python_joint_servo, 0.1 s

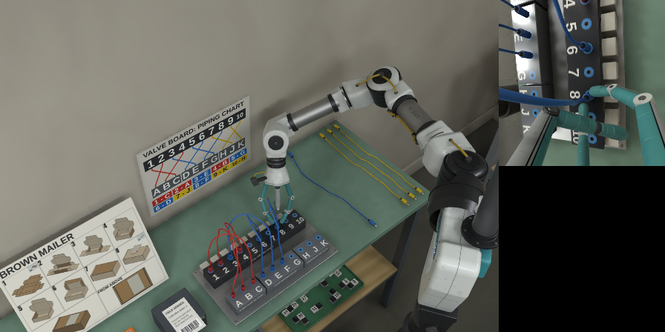R joints 91 56 -115 86 -63 65 -94, 502 -219 82, -15 36 -92, 34 -86 -39, 47, tips 0 54 154, 15 11 202, -14 11 201. Torso joints 400. Base. Camera 201 843 1565, 23 -63 -74, -94 -33 -2
arm.servo_j([1.589, 0.979, -2.009, 1.494, -1.099, 1.127, -1.635])
arm.gripper.move(0.047)
arm.move_thumb(0.000, 0.054, 0.154)
arm.move_index(0.015, 0.011, 0.202)
arm.move_middle(-0.014, 0.011, 0.201)
torso.move(0.400)
base.move(0.000, 0.000, 0.000)

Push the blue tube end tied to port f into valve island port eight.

arm.servo_j([1.588, 0.979, -2.008, 1.495, -1.100, 1.125, -1.635])
arm.gripper.move(0.059)
arm.move_index(0.024, 0.015, 0.201)
arm.move_middle(-0.021, 0.015, 0.202)
